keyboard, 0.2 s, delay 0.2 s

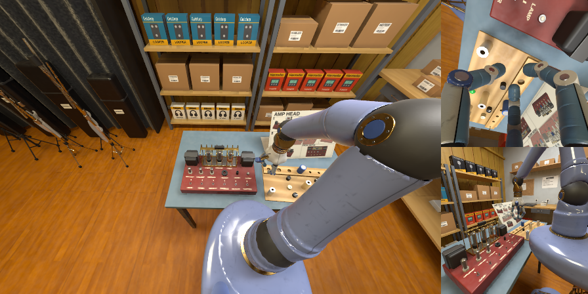R 233 611 354, 0 100 1, 13 -1 99, 28, tips 0 -22 146, 19 11 146, -19 11 146. Base. Head 0 52. Camera 793, 0 79 61, 100 0 0

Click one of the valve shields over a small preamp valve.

> d46 f2 s6 e2
